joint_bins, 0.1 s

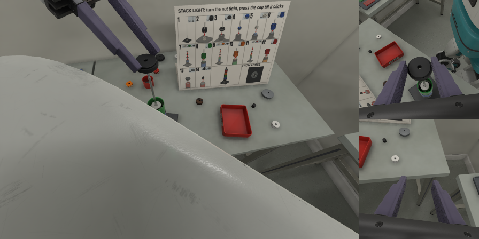R joints 50 97 -53 132 -94 40 -173, 450 -292 167, 60 38 -70, 53 -85 0, 50. L joints 124 96 -94 125 142 -86 -47, 283 236 306, 3 -73 -68, -100 -4 0, 48. Torso joints 327. Base. Head 35 60. Camera 125 38 479, 41 29 -87, 57 -82 0

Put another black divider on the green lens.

128 128 128 128 128 128 128 100 127 129 127 129 127 129 127 87 128 128 128 128 128 128
